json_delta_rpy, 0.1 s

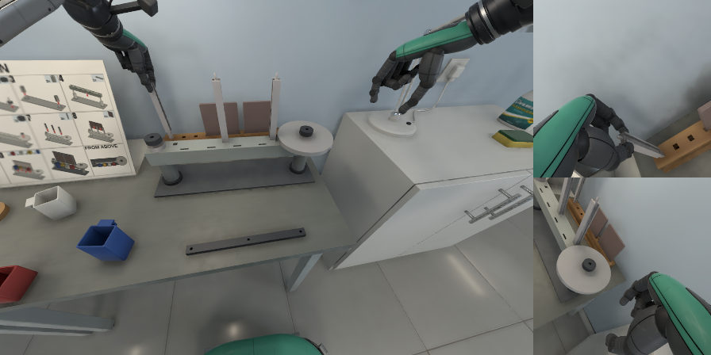R 553 -325 253, 0 0 -100, 83 55 0, 29, tips 15 16 124, 15 77 126, 6 44 74, -10 40 66, -21 39 60. L 774 229 210, 0 0 -100, -100 -5 0, 2, tips 16 -36 124, 17 -61 125, 6 -45 63, -10 -42 56, -22 -42 51. Base. Head -8 30. Camera 219 -13 409, 67 -12 -73, -13 -99 4

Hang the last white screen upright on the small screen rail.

{"left": {"position": {"x": 0.0, "y": 0.1, "z": 5.2}, "grip": 0.00}}
